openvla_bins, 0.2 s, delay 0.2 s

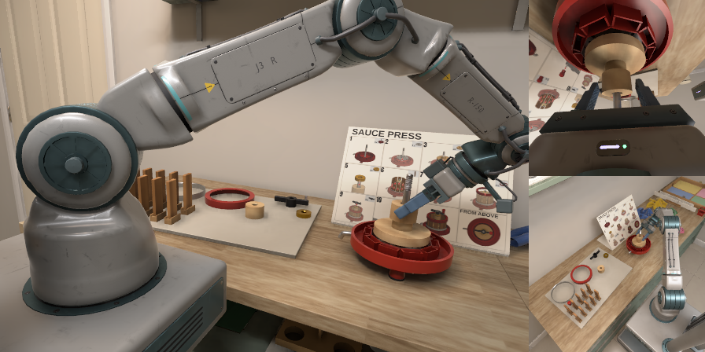R 306 68 670, -55 58 60, -64 17 -75, 67. Base. Camera 344, 4 -97 -24

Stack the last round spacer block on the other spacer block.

123 117 128 126 123 126 155 128 128 128
